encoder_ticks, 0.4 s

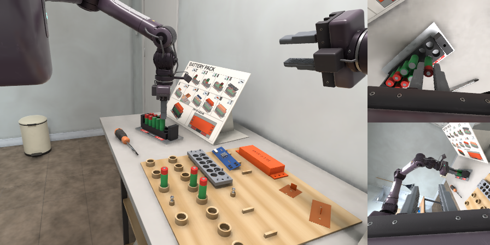R joints 83 68 -94 86 -10 71 134, 544 -199 368, 0 100 -9, 43 -8 -90, 36. L joints 97 46 -121 88 -64 5 -78, 512 285 95, 0 0 -100, -50 -87 0, 17. Torso joints 839. Base. Camera 118 -520 389, 49 81 -34, 86 -50 5
2989,2821,978,3024,1933,2855,3569,36,3146,2567,670,3046,1324,2110,1162,17,839,0,0,2048

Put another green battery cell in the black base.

2989,2821,978,3023,1933,2855,3569,36,3132,2561,668,3035,1336,2106,1159,0,839,0,0,2048
